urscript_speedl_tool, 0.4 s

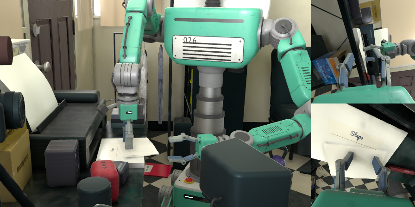R -85 420 1077, -1 100 -1, -19 0 98, 52. L 55 421 1024, -99 0 -16, 0 -100 -1, 50. Base. Camera 448, 0 26 97, 100 -1 0

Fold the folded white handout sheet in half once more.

speedl(in_tool([-0.001, 0.000, 0.000, 0.00, 0.00, 0.00]), a=5) # right
rq_move(141) # right
speedl(in_tool([-0.016, -0.008, 0.071, 0.01, 0.22, 0.00]), a=5) # left
rq_move(145) # left
set_base([0.000, 0.000, 0.000])
